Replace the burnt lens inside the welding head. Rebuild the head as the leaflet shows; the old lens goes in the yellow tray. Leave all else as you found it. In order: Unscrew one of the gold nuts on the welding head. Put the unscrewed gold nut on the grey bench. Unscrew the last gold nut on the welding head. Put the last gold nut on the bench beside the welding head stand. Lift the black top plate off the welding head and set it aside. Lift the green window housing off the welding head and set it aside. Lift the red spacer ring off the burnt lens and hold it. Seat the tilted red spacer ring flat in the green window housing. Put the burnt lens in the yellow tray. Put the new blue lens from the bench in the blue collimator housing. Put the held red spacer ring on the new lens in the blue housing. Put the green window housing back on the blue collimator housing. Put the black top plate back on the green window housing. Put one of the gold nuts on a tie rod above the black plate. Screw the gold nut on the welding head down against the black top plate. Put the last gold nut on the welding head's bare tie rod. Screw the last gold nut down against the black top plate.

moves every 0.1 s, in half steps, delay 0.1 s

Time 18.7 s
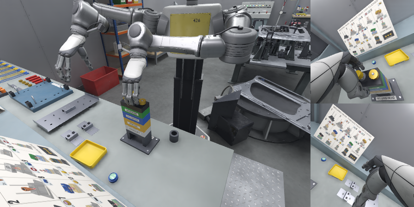C535 R418560405500600500444500417104t509490633i525612635m507613635r489613631e404503509 L476578384502600503521497598057t513486634i525413635m506413635r489409632e575536388

L580502491r499507500e542502487
L571502484r499508500
L548502480m499509499r500502500
L491502482i498508500m500502500r500499500
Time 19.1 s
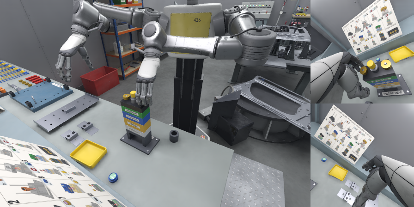C535 R419560404500600500444500417104t509490633i525612635m507613635r489613631e404503509 L490578380501600503521497598059t513486634i526408635m506412635r488413631e588537384

L437502489
L417502513i500501500m500499500r500499500
L428500534i500499500m500499500
L481498532e449494519
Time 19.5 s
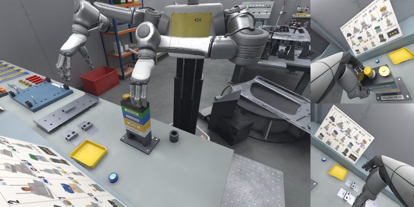C535 R419560405500600500444500417104t509490633i525612635m507613635r489613631e404503509 L478578381502600503521496598057t513486634i525413635m506413635r488412631e573536389

L534498519e500496500
L567500500e528504490
L580502489r499507500e540506488
L571502484r499508499e533506491
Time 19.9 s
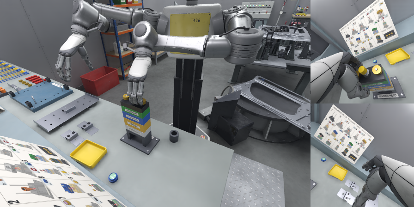C535 R419560405500600500444500417104t509490633i525612635m507613635r489613631e404503509 L483578383501600502522497598062t513486634i525412635m508404636r489409632e583536386

L548504480m499509499r500502500e514502497
L491502482i498508500m500502500e461494510
L443502487i500503500r500499500e422490521
L449502493i500501500
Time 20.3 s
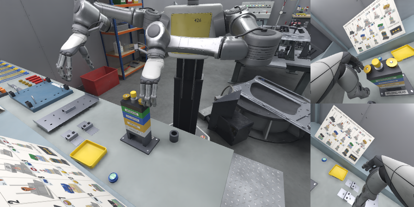C535 R420560405500600500444500417104t509490633i525612635m507613635r489613631e405503509 L487578378501600503521497598057t513486634i524413635m506413635r489413631e582536386

Lm500499500
L504502500i500499500
hold
hold
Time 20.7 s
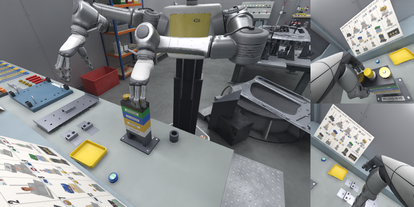C535 R419560405500600500444500417104t509490633i525612635m507613635r489613631e404503509 L482578378502600503521497598057t513486634i525413635m506412635r488412631e580536386

hold
L497502503
hold
L501500502
